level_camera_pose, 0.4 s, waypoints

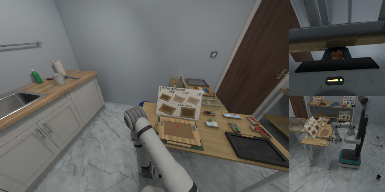R 71 712 453, 21 5 98, -98 0 21, 32. Base. Camera 1531, 0 55 83, 100 0 0
R518678363521505598402500521032 B500500500

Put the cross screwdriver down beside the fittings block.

R518679363521505598402500521001
